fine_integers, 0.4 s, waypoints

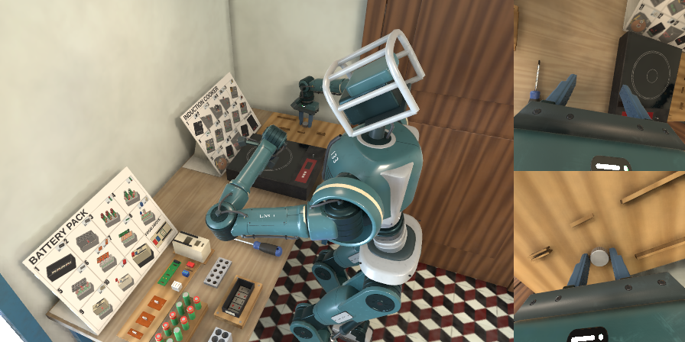R 425 -633 819, 0 0 -100, 98 -18 0, 37. L 404 -18 1003, 42 -19 -89, -6 -98 18, 80. Base. Camera -57 912 1856, 34 -69 -64, -91 -41 -4
42516,-63267,81933,-24101,-20097,-49,3677,40387,-1756,100314,28768,-267,6477,8000,0,0,0

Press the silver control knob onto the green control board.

42537,-63248,82350,-24214,-20071,-11,0,40392,-1754,100311,28738,-191,6346,8000,8,-6,0
